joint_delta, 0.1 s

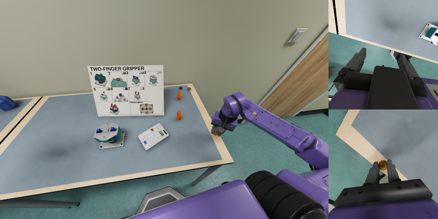R joints 142 104 42 135 42 124 -146, 342 -361 848, 0 0 -100, 65 76 0, 25. L joints 170 79 39 96 -5 -159 84, 398 480 1075, 0 0 -100, 0 -100 0, 94. Torso joints 640. Base. Head -15 48. Camera 126 -21 1355, 65 -17 -74, -26 -97 0

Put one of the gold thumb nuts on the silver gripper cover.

R558393492500613475573476 L498500501499499501498500
